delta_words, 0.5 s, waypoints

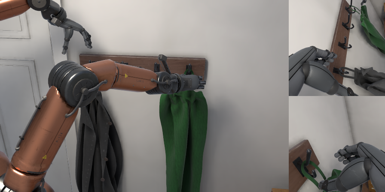R 160 489 1071, 9 41 91, 100 -2 -9, 59, tips 13 6 105, 18 77 106, 3 78 105, -10 80 102. L -236 373 1084, 0 100 0, -78 0 -62, 81, tips 13 10 103, 18 -89 104, 3 -89 105, -11 -90 102. Camera 2098, 0 46 89, 100 0 0

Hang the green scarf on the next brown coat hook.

R down 3 away 7 tipaway 3 cw 1 open 8t500494499i500502499m500501500r500500500 L right 0
